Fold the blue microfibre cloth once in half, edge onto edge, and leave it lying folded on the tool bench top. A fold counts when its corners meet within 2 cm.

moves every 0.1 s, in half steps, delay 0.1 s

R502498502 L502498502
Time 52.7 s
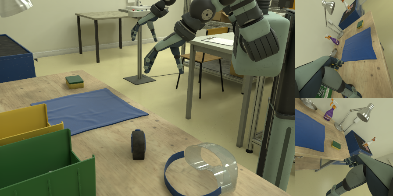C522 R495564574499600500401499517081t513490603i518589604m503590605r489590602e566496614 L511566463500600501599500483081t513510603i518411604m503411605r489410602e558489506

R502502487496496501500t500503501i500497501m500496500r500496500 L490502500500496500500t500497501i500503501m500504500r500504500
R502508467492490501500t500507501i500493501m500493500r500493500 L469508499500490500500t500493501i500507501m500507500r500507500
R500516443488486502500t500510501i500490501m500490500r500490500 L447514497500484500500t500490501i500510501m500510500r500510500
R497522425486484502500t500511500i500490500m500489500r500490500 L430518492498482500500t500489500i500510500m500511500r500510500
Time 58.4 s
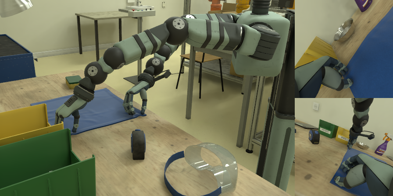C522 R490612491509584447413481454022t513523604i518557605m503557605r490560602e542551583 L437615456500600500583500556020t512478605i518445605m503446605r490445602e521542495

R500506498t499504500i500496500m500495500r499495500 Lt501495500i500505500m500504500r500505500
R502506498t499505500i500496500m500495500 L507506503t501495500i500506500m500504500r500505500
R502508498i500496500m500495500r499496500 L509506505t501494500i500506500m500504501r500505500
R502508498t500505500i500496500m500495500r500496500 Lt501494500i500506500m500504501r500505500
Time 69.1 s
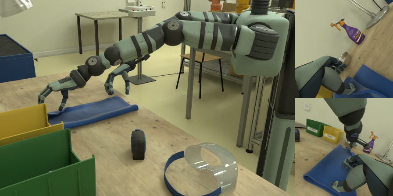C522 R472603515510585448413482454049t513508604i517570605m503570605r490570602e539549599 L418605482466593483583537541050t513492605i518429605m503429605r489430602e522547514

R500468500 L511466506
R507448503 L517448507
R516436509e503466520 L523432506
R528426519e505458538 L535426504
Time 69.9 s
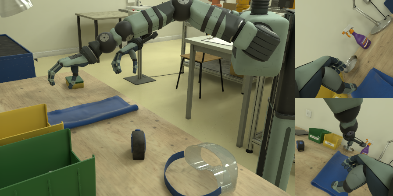C522 R480582521510585447413482454049t513508604i517570605m503570605r490571602e542534610 L429584483466593483583538541050t513492605i518430605m503429605r489429602e529527524

R546478529 L554478507e529458515
R527490516 L531490503
L512496500
R502500500
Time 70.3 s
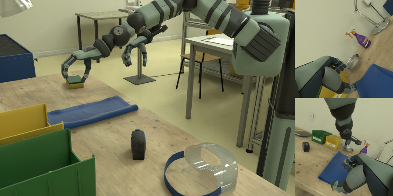C522 R488578526510584447413482454049t513508604i517570605m503570605r490571602e545529620 L439580484466593483583538541050t513492605i518430605m503429605r489429602e536517528

hold
hold
hold
hold
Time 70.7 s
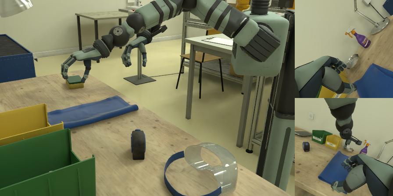C522 R488578526510585448413482454049t513508604i517570605m503570605r490571602e545529620 L438580484466593483583538541050t513492605i518430605m503429605r489429602e536517529

R504498499
hold
hold
R502498502
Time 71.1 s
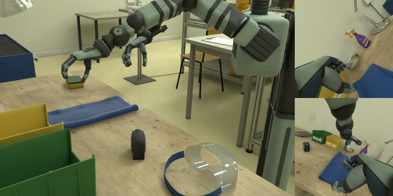C522 R488578526510585448413482454049t513508604i517570605m503570605r490571602e545529620 L438580484466593483583538541050t513492605i518430605m503429605r489429602e536517529

hold
hold
hold
hold
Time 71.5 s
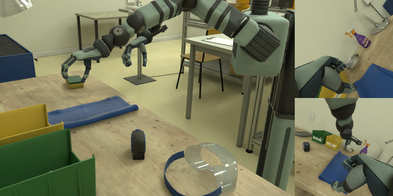C522 R488578526510585448413482454049t513508604i517570605m503570605r490571602e545529620 L438580484466593483583538541050t513492605i518430605m503429605r489429602e536517529

done
